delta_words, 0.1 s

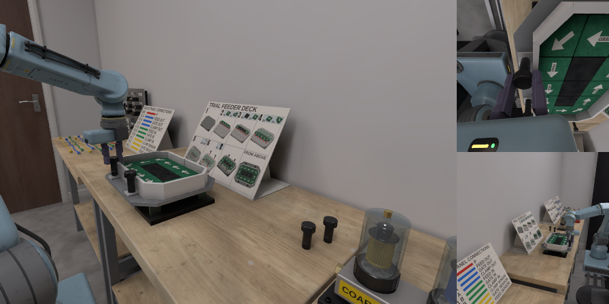R -319 198 660, 0 100 0, 60 0 80, 26. Base. Camera 315, 1 26 97, 100 -2 0

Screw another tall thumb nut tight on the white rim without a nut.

R left 1 down 1 away 1 tipaway 0 close 26 B500500500
